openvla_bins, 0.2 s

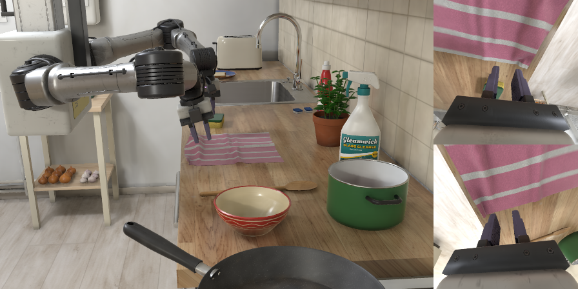R -42 -24 1405, 25 91 32, 97 -25 -3, 26. L -32 -113 1639, 8 94 32, -100 9 -3, 26. Base. Camera 1415, -2 -95 -32

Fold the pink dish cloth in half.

155 119 129 127 122 146 71 163 127 126 128 126 135 71 128 128 128
